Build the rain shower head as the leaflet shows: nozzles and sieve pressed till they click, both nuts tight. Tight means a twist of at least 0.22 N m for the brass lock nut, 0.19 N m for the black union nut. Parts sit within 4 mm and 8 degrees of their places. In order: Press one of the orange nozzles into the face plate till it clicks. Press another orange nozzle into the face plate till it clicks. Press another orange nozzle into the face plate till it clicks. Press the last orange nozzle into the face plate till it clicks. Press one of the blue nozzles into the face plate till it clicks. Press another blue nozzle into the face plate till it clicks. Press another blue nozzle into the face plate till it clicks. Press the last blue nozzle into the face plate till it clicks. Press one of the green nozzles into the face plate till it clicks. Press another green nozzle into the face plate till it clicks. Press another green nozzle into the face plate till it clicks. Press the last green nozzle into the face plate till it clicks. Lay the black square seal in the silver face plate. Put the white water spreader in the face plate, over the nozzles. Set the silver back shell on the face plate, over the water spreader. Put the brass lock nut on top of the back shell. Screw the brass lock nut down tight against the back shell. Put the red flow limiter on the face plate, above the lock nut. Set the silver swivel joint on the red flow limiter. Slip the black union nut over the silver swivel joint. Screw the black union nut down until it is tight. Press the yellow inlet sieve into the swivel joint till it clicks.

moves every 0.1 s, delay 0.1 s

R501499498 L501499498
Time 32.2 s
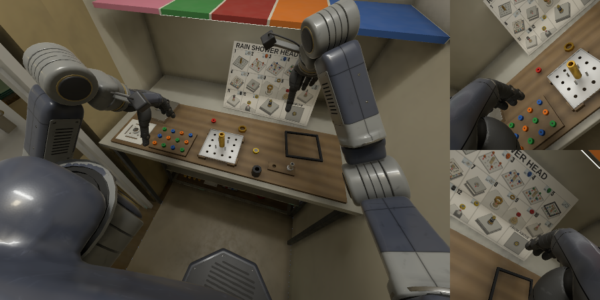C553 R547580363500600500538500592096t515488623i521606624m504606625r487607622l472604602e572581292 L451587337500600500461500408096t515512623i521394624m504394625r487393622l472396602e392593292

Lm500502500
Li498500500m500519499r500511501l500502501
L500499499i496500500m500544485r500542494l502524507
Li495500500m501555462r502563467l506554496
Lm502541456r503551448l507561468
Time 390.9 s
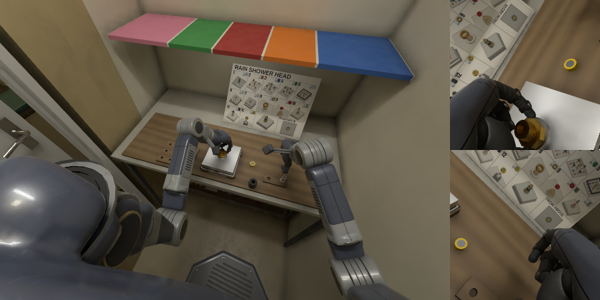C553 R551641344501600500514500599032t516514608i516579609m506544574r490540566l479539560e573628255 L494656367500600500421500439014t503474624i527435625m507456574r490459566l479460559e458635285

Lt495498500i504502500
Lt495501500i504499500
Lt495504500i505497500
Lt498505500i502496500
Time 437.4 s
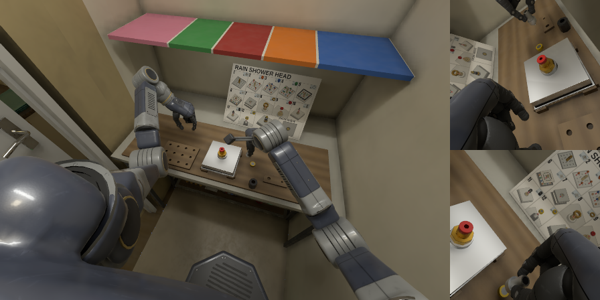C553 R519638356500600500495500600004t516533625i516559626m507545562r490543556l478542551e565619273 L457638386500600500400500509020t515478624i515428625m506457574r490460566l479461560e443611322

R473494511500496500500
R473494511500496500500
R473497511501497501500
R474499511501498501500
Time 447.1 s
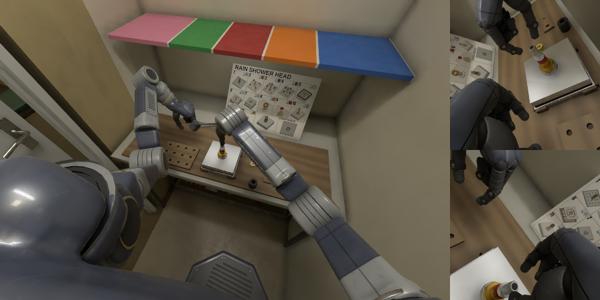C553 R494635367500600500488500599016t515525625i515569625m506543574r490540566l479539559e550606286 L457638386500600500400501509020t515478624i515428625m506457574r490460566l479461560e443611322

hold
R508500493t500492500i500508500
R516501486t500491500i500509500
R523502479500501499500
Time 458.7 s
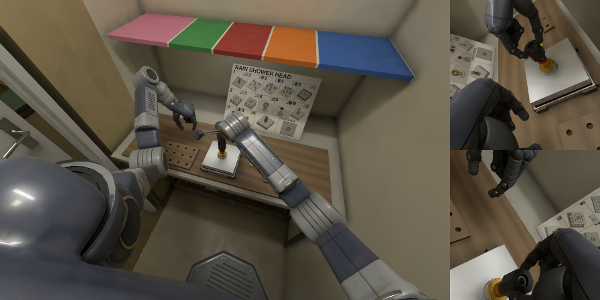C553 R494640366500600503479497598015t515527624i515569625m507545562r490543556l478542551e552610283 L457638386500600500400501509020t515478624i515428625m506457574r490460566l479461560e443611322

R500501498
R501501499
R500501499
R500501499
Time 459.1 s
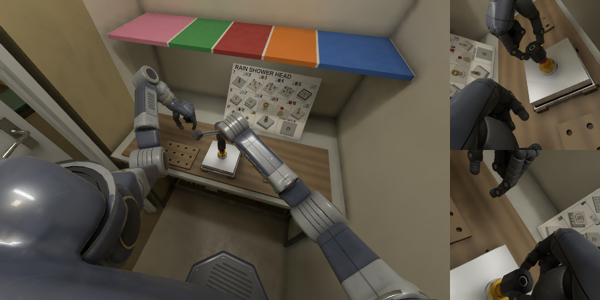C553 R494640366501600503479497598015t515527624i515569625m507545562r490543556l478542551e553609283 L457637386500600500400501509020t515478624i515428625m506457574r490460566l479461560e443611322

hold
R501501498
R501501498
R500501499
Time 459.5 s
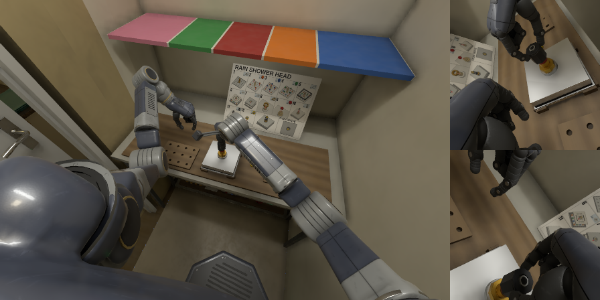C553 R494641366500600503479497598015t515527624i515569625m507545562r490543556l478542551e553610283 L457637386500600500400501509020t515478624i515428625m506457574r490460566l479461560e443611322

R500501499
R501501498
R501502498
R501502499
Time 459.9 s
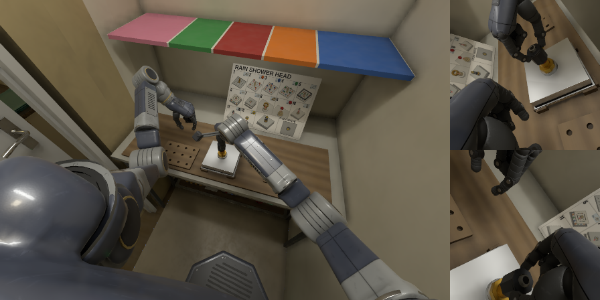C553 R494642366500600503479497598015t515527624i515569625m507545562r490543556l478542551e553610283 L457637386500600500400501509020t515478624i515428625m506457574r490460566l479461560e443611322

R501501499
R501501498
R501501498
R500501499
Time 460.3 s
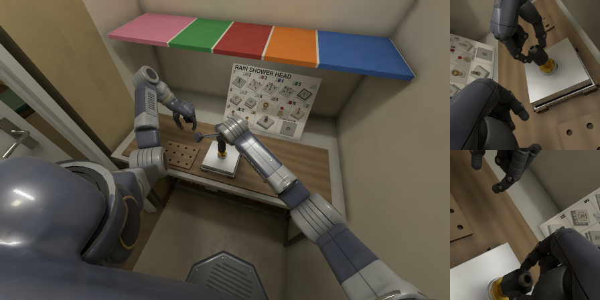C553 R494643366500600503479497598015t515527624i515569625m507545562r490543556l478542551e553610283 L457637386500600499400501509020t515478624i515428625m506457574r490460566l479461560e443611322

R500501499
R501501499
R501501499
R501501499
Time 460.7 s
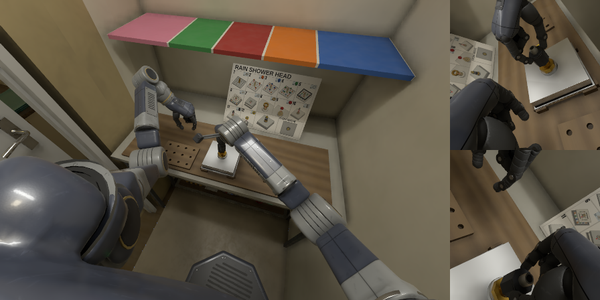C553 R494644366500600503479497598016t515526624i515569625m507545562r490543556l478542551e553611283 L457637386500600500400501509020t515478624i515428625m506457574r490460566l479461560e443611322

R500501499
R500502498
R500499499
hold
hold
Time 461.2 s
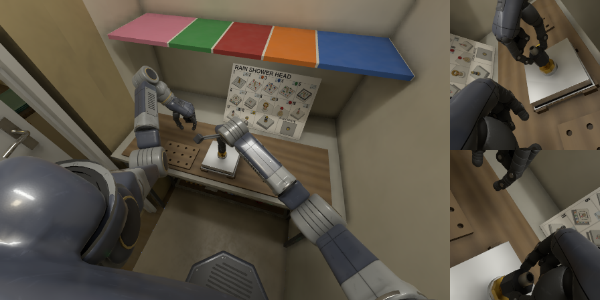C553 R494644367500600503479497598016t515526624i515568625m507545562r490543556l478542551e553611283 L457637386500600500400501509020t515478624i515428625m506457574r490460566l479461560e443611322

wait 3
R500499498
hold
hold
R501500498
R501500497
R500501497
hold
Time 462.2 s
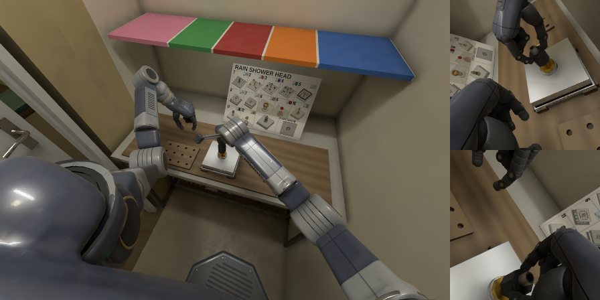C553 R494644366500600503479497598016t515526624i515569625m507545562r490543556l478542551e553611282 L457637386500600500400501509020t515478624i515428625m506457574r490460566l479461560e443611322

R500502498
R500499498
hold
hold
hold
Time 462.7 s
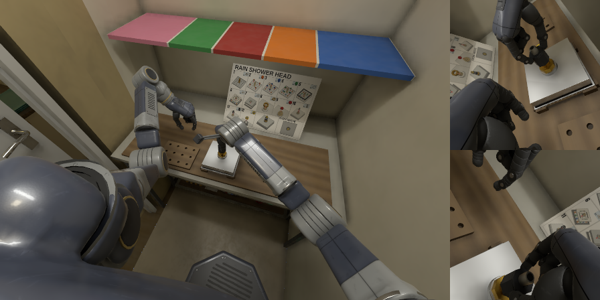C553 R494644366500600503479497598015t515526624i515569625m507545562r490543556l478542551e553611282 L457637386500600499400501509020t515478624i515428625m506457574r490460566l479461560e443611322

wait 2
Rt501505499i501495499m500500501r500500501l500500501
Rt500496500i500504500m500500502r500499502
Rt498495500i501505500m500500503l500499502
Rt493497500i507502500r500499502l501499502
Rt486502500i513497500m500500502r500500502l501499502
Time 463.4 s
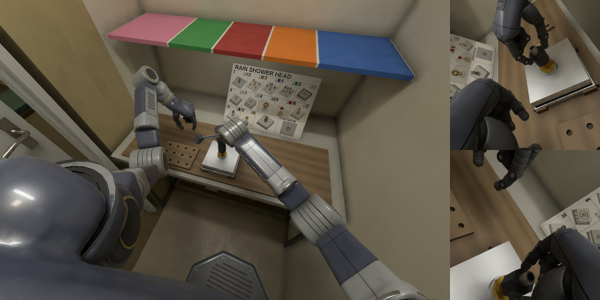C553 R494644366500600503479497598020t515524624i516572625m507545564r490542557l478541552e553611282 L457637386500600500400501509020t515478624i515428625m506457574r490460566l479461560e443611322

Rt483507500i516493500m500499502
Rt488509500i512492500r500500501l500500502
Rt497510500i504492500m500500502r500500501
Rt505511500i497490499r500500501
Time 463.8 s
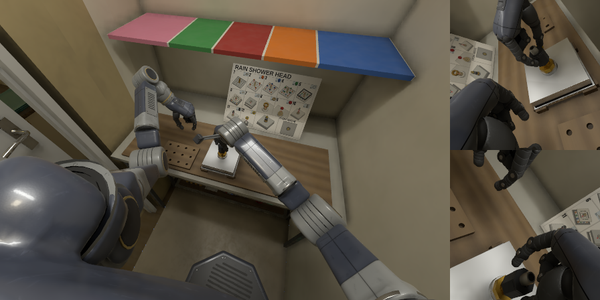C553 R494644366500600503479497598013t497528624i533567626m507544567r490542560l478540554e553611282 L457637386500600499400501509020t515478624i515428625m506457574r490460566l479461560e443611322

Rt508511499i493489497
Rt509507500i495493498r500500501
Rt509506500i495494498
Rt510505499i494495498m500500501
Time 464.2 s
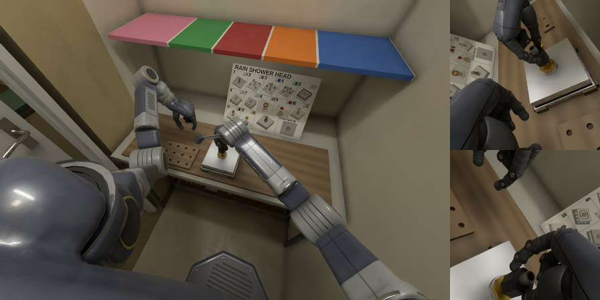C553 R494645366500600503479497598005t498533624i531561625m507545568r490542561l478541556e553611282 L457637386500600500400501509020t515478624i515428625m506457574r490460566l479461560e443611322

Rt511505499i493496498
Rt512506498i492495497l501500501
Rt513507498i492494498
Rt513508498i492493498
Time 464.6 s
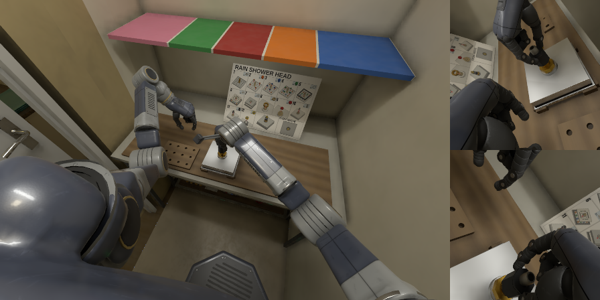C553 R494645366500600503479497598011t503529624i526565626m507545569r490542561l478540556e553611282 L457637386500600499400501509020t515478624i515428625m506457574r490460566l479461560e443611322

Rt512509498i493492498
Rt510510497
Rt506500499i497501499
Rt503497499i498503499
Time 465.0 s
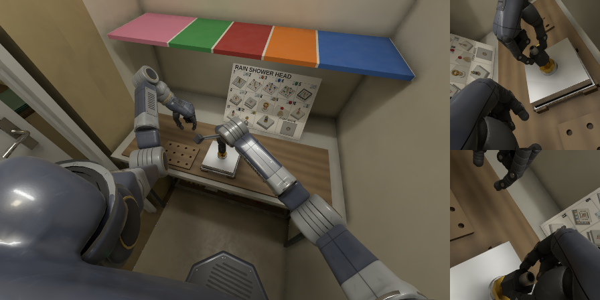C553 R494645366500600503479497598016t514526625i516569626m507545569r490542561l479540556e553611282 L457637386500600499400501509020t515478624i515428625m506457574r490460566l479461560e443611322

Rt502496500i499504500
Rt496497500i504502500
Rt488500500i512499500
Rt482505500i517494500
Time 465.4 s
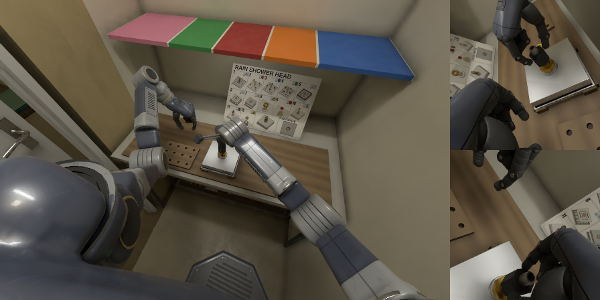C553 R494644366500600503479497598020t517523624i514573626m507545569r490542561l479540556e553611282 L457637386500600500400501509020t515478624i515428625m506457574r490460566l479461560e443611322

Rt483509500i516492500
Rt491510500i507491500
Rt501510500i499491499
Rt508511499i494489498
